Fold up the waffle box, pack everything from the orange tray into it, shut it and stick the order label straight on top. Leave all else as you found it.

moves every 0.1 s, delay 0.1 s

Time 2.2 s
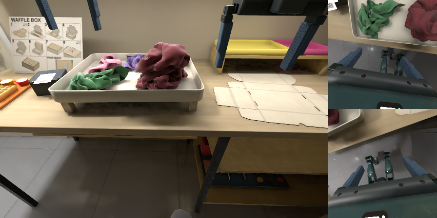C538 R541528316500600500599500489110e598507282 L443518356500600500599500489110e414497295 E506538

hold
E510498
E534494
E567489
E598484
E618481
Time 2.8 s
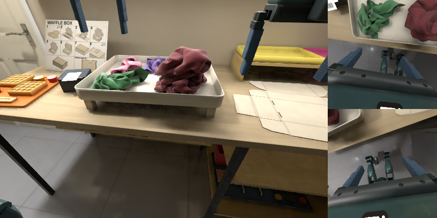C536 R555528307500600500596500472110e606508264 L466518363500600500596500472110e427498309 E516536

E623480
E611482
E584486
E549492
hold
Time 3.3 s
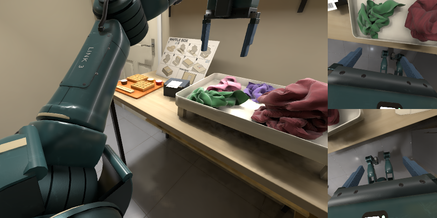C531 R590531263500600500565500424110e608510198 L546521359500600500565500424110e483500335 E549530

hold
hold
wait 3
E497500
E483500
E458501
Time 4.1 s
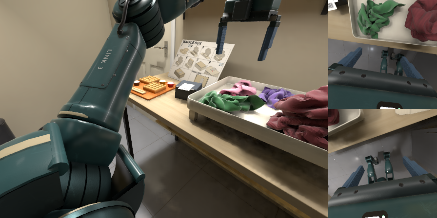C530 R591531259500600500561500421110e606510194 L551521356500600500562500421110e488500335 E552530

E428502
E397503
E372503
E353503
E343503
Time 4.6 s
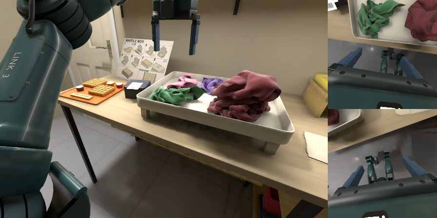C531 R566530298500600500591500459110e610510248 L485520366500600500591500459110e439500318 E524531

E341503
E347503
E362503
E384503
E412502
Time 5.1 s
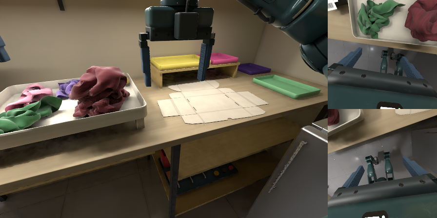C532 R492530325500600500592500539110e559509323 L388520311500600500592500539110e392499244 E477532

E445501
hold
hold
hold
hold
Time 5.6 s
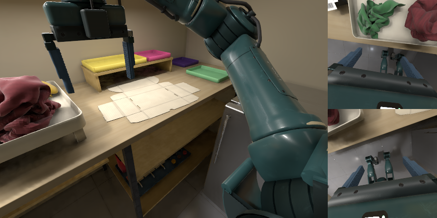C532 R468530320500600500579500561110e534509335 L371520281500600500579500561110e392499217 E462532

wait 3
B500499500
B501495500
B502491501
B502486502
B503482502
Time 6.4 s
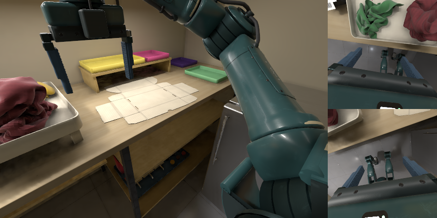C532 R468530320500600500579500561110e534509335 L371520281500600500579500561110e392499217 E462532

B504479502
B504476502
B504473503
B505470503
B506467503
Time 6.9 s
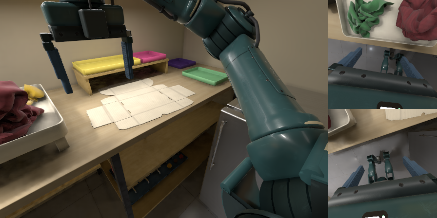C532 R468530320500600500579500561110e534509335 L371520281500600500579500561110e392499217 E462532

B506465503
B506464503
B506463504
B506462504
B506463504
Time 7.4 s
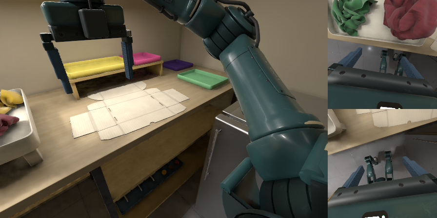C532 R468530320500600500579500561110e532509334 L371520281500600500579500561110e390499216 E462532

B507463503
B506464503
B506466503
B506468504
B505470503
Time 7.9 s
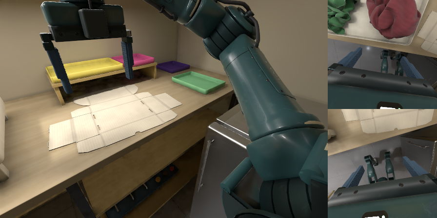C532 R468530320500600500579500561110e532509334 L371520281500600500579500561110e390499216 E462532

B504473503
B504476502
B504480502
B503483502
B502487501
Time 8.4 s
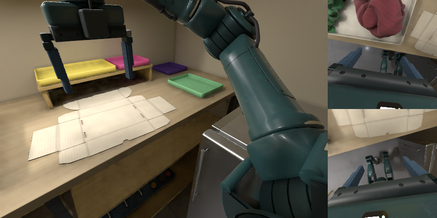C532 R468530320500600500579500561110e533509334 L371520281500600500579500561110e391499216 E462532

B501491501
hold
hold
B500499500
B501498500
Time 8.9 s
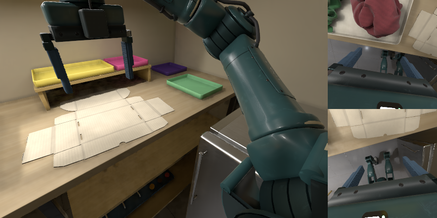C532 R468530320500600500579500561110e534509335 L371520281500600500579500561110e392499217 E462532

B501496500
B501496500
B501495500
B501494501
B501493501
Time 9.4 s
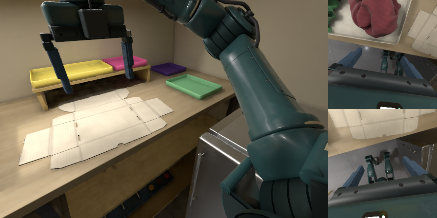C532 R468530320500600500579500561110e534509335 L371520281500600500579500561110e392499217 E462532

B501492501
B501492501
B501491501
B502491501
B502490501
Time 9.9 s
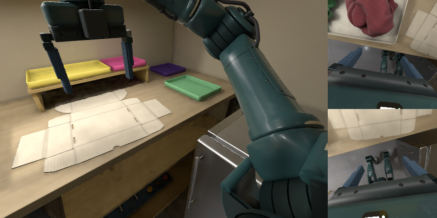C532 R468530320500600500579500561110e534509335 L371520281500600500579500561110e392499217 E462532

B502490501
B501490501
B501490501
B502490501
B502490501
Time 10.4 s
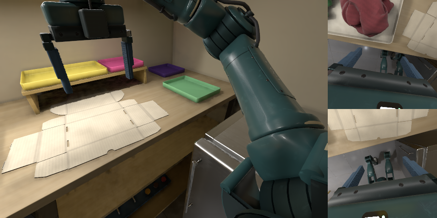C532 R468530320500600500579500561110e534509335 L371520281500600500579500561110e391499217 E462532

B502489501
B502490501
B502490501
B501491500
B501491500
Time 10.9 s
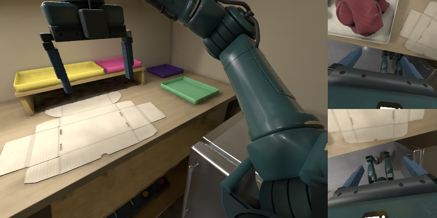C532 R468530320500600500579500561110e534509335 L371520281500600500579500561110e392499217 E462532

B501492501
B501493501
B501494501
B501494501
B501495500
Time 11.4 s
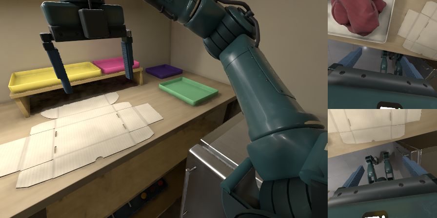C532 R468530320500600500579500561110e534509335 L371520281500600500579500561110e392499217 E462532

B501496500
hold
B500498500
hold
hold
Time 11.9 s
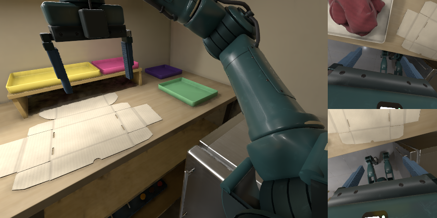C532 R468530320500600500579500561110e534509335 L371520281500600500579500561110e392499217 E462532

hold
B501499501
B501498501
B500497500
B500497500
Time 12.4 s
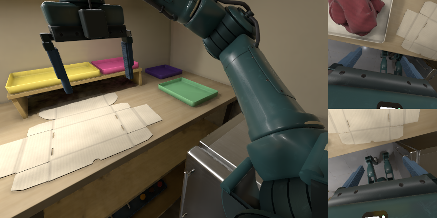C532 R468530320500600500579500561110e534509335 L371520281500600500579500561110e391499217 E462532

B501497500
B501496500
B501496501
B500496501
B500495500
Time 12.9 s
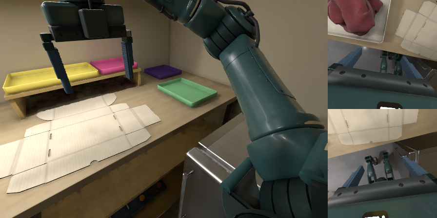C532 R468530320500600500579500561110e534509335 L371520281500600500579500561110e392499217 E462532

B501495500
B501495501
B501495501
B501495500
B500501500
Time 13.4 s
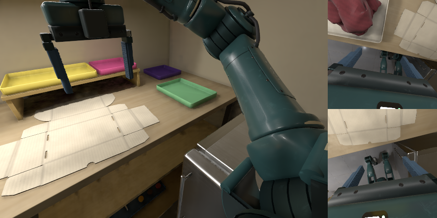C532 R468530320500600500579500561110e534509335 L371520281500600500579500561110e391499217 E462532

B499507500
B498511499
hold
hold
hold
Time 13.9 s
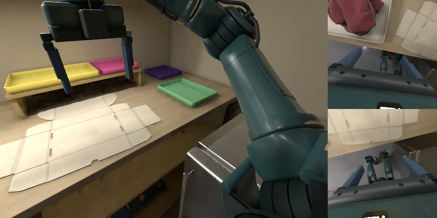C532 R468530320500600500579500561110e534509335 L371520281500600500579500561110e392499217 E462532

hold
hold
hold
hold
hold
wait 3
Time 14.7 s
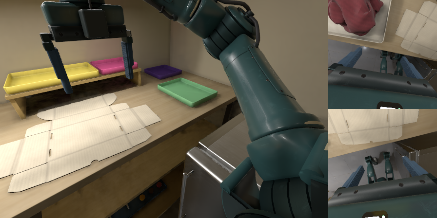C532 R468530320500600500579500561110e534509335 L371520281500600500579500561110e392499217 E462532

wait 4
B500501500
B500503500
B499505499
B499505499
B500500500
E510503
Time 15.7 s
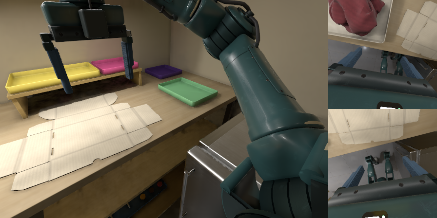C532 R468530320500600500579500561110e534509335 L371520281500600500579500561110e392499217 E462532

E535511
E567520
E594528
E605531
E597529
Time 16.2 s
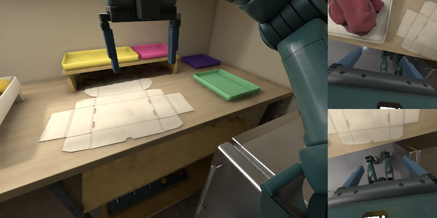C538 R502528326500600500595500530110e568507317 L397518322500600500595500530110e394497255 E482538

E569520
hold
hold
hold
hold
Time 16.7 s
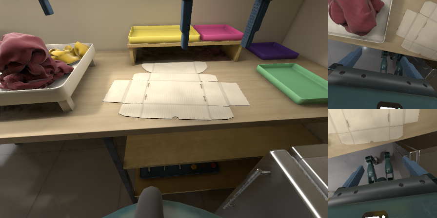C542 R525526323500600500600500507110e587505299 L422516344500600500600500507110e404495280 E496542

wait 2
R501500501500501500500 L501501501
R504501506498507503500e506499496 L506503503501501500500
R508503511496513506500e511497492 L512506506502502500500
R511503513496515507500e513497491 L516507508503502500500
R511502514496515507500e512497491 L516507508503502500500
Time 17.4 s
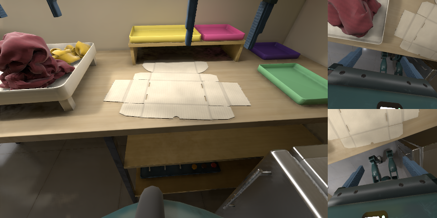C542 R528527327493600496599507490110e592505296 L426518347500600502600500504110e405496281 E496542

R510502514495515506500e511497491 L515507508503502500500
R510502514495516506500e510497492 L515507508503502500500
R510502514496516507500 L514507508503502500500
R510502514496516507500 L514507508503502500500
R511503514496515506500 L515507508503502500500
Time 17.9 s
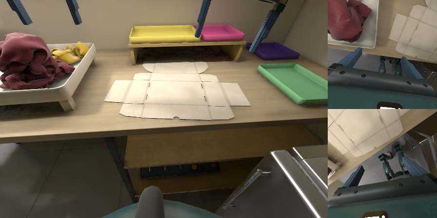C542 R533528334480598492592516463110e596504293 L434522351500600507600500501110e406496283 E496542

R510503514496515507500 L515507508503502500500
R510503513495516507500 L515507508503502500500
R510503514495516507500 L515507508503502500500
R510503514496515506500 L514507508503501500500
R510503514496515506500e507504496 L514507508503501500500
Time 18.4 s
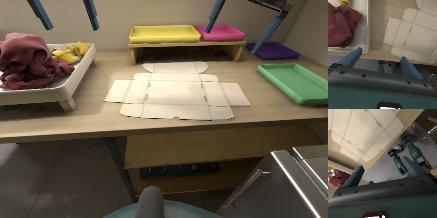C542 R539530342464593492572523434110e602510292 L443526355500599514600501498110e409498286 E496542

R510502514496516507500 L515507508503502500500
R510502514496516507500 L516507507503502500500
R510503514495516506500 L517509504504501499500
R510503514495516506500 L519511501505501499500
R510502513496515507500 L519512499505500500500
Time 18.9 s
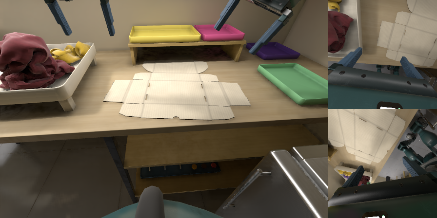C542 R544531349452588497549523416110e605512290 L451530358501598519600500495110e411498287 E496542

R510503513496515507500 L520512498505500500500
R510503514496516507500 L520513499505500499500e500498498
R510502514496516506500 L519512500505500499500
R510502514496515506500 L520512499505500500500
R510503514496515507500 L520512499505500500500
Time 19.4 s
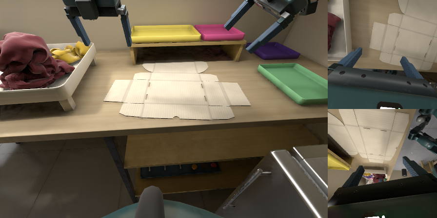C542 R551533357441580507516520403110e609516288 L463538358501595530600501495110e411498287 E496542

R510503514495516507500 L519512499505500499500
R509503513495515507500 L519512499506500499500
R505505512492513507500 L519512499506500500500
R502506510490510507500 L518512499504501500500
R500505506493505505500 L511508499502501500500
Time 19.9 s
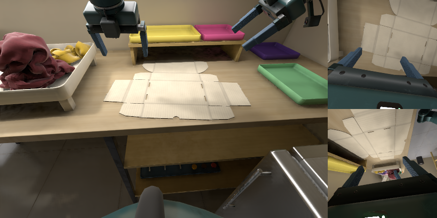C542 R554535363434574513490509401110e611519288 L472544357501592539600501495110e413498288 E496542

L503502500501500500500
L500499500
hold
R500500501499501500500 L501501500
R500503504494504503500 L508505499502500500500
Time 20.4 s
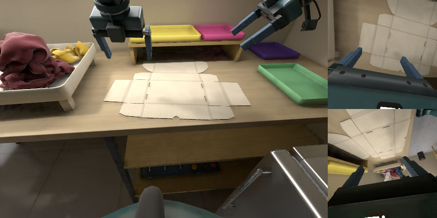C542 R554536364432572512486504401110e610520289 L474545357501592540600501495110e414498289 E496542

R499506508490507507500 L516510499504500499500
R500509510488509509500 L520513499505500499500
R500509510487510509500 L520513500505500500500
R499508510487510509500 L520512499506500500500
R499508510487509508500 L520512499506500500500e513497503
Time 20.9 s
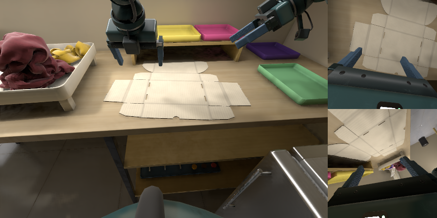C542 R554540369423563509472479406110e608524293 L484551356502588548600500495110e419499291 E496542

R500508510487509508500 L520512499505500500500
R500508510487509509500 L520512499505500500500
R500509510487509509500 L519513499505500499500
R499508510487509508500 L519512499505500499500
R499508510487510508500 L515513499
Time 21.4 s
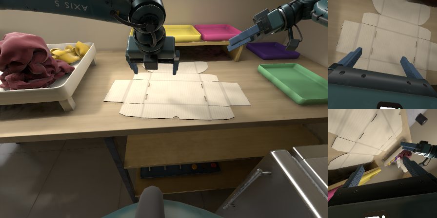C542 R554544375415552508463451421110e605528296 L495558356502582557600500495110e427498293 E496542

R499508510487510509500 L510515499
R500508510487509509500 L507516500
R500509510488509508500 L507517500
R500509510488510508500 L508516500
R500508510487510509500 L508515499
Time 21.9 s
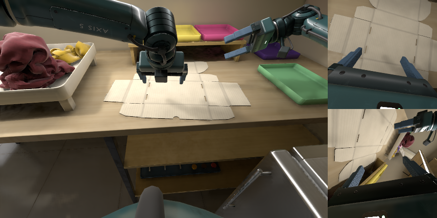C542 R554549380409540513460428443110e604533298 L500567356502582557600500495110e432502296 E496542

R500508509487509509500 L507516499e510503503
R499508510487509509500 L507516500
R499508510487509508500 L508515500
R499508510487509508500 L507515499
R499507510487509509500 L504513500
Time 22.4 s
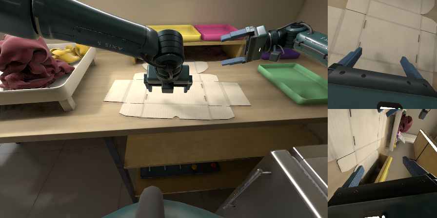C542 R553553385407530519465412468110e603538299 L504575355502582557600500495110e436504298 E496542

R500508510487510509500 L502511500
R500508510488510508500 L501510500
R500508510487509508500e502503499 L500510499
R500508510487509509500 L500510500
R499508509488509508500 L500509500
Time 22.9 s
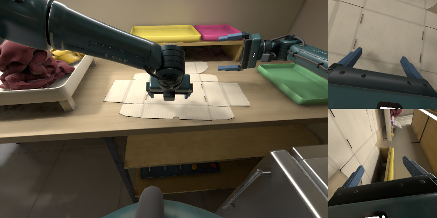C542 R553557391407520530478403496110e604542299 L505581355502582557600500495110e438507300 E496542

R500505505493506505500 L500506500
hold
R500500500500500500500
hold
hold
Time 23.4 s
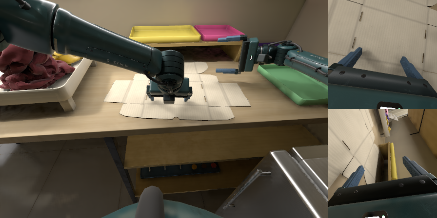C542 R553559393408517535484401506110e604543299 L505583355502582557600500495110e438508300 E496542

L500502500
L500505500
hold
hold
L500500500
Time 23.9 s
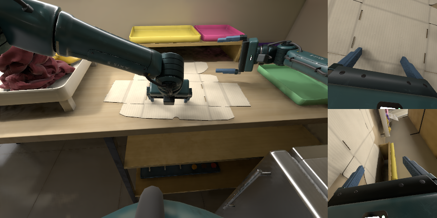C542 R553559393408517535484401506110e604543299 L505585355503582557600500495110e438509301 E496542

hold
hold
L500501500
hold
L500501500
hold
hold
L500502500
L500503500
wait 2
L500503496
L501503492
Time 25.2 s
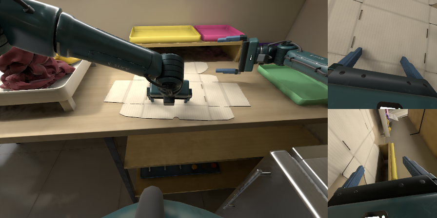C542 R553559393408517535484401506110e604543299 L505585355502582557600500495110e439509301 E496542

L501504488
L501503487
L500503487
L499503488
L499503488499499500500
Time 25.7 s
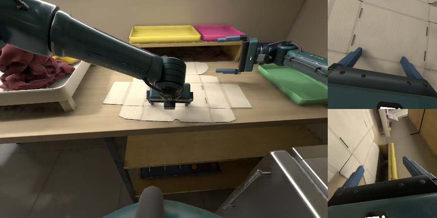C542 R553559393408517535484401506110e604543299 L505585350502582558600500495110e438507300 E496542

L498503487
L498503487499498500500
L497502488
L496503488499498500500
L496503488499498500500
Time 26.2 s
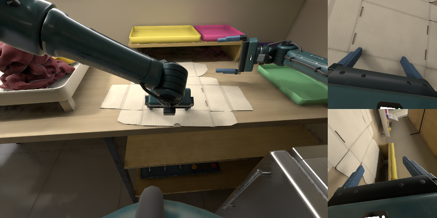C542 R553559393408517535484401506110e604543299 L504585344501582558600500498110e437505299 E496542

L497503492499498500500
hold
hold
L498503495
L497503490499499500500
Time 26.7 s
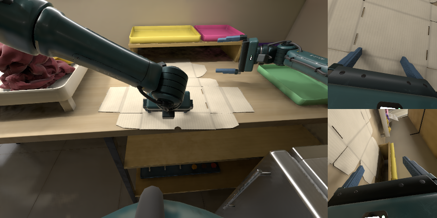C542 R553559393408517535484401506110e604543299 L503585341500582558600500500110e437504299 E496542

L496503488499498500500
L496503489499498500500
L496503489499498500500
L497503488
L497503488499499500500
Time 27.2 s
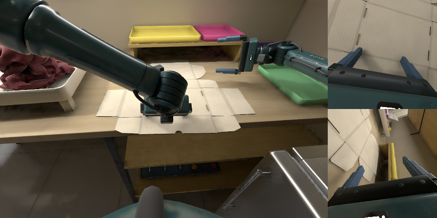C542 R553559393408517535484401506110e604543299 L501585337499581558600500502110e437503298 E496542

L497503489499498500500
L496503489498498500500
L496503489
L496503489499499500500
L496502488499498500500e501496496
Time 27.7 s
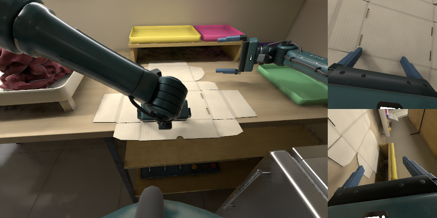C542 R553559393408517535484401506110e604543299 L499585331497581558600500505110e436502297 E496542

L497502488
L497503489499499500500
L497502489499499500500
L498503489
L500502489
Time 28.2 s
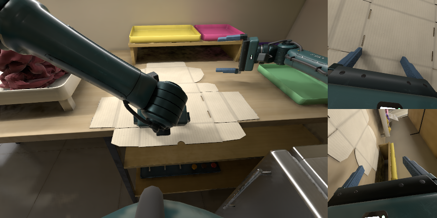C542 R553559393408517535484401506110e604543299 L497585326495582558600501507110e436499295 E496542

L501502489499499500500
L501503490
L501503490
L501503489
L501503489
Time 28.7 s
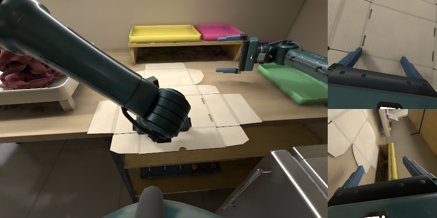C542 R553559393408517535484401506110e604543299 L497585321495581558600501508110e438498295 E496542

L501502490
L500501491
L500501494
hold
hold
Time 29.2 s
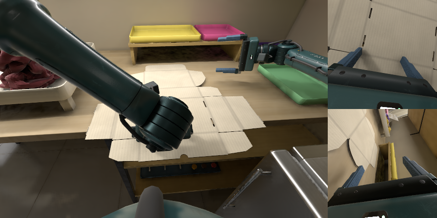C542 R553559393408517535484401506110e604543299 L498585317495582557600501508110e439498295 E496542

hold
R499504502
R497508504 L500502499
R495510506
R495509505 L500503500
R496509505
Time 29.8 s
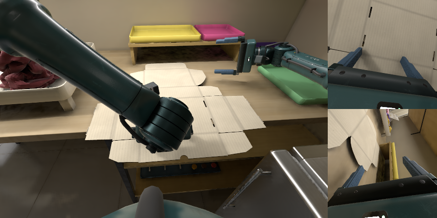C542 R552562394408517534484401506110e601545301 L498585316495582557600500508110e439498295 E496542

R496509505 L500502500
R495510506 L500502500
R496509505
R497505503 L501502500
L501502500
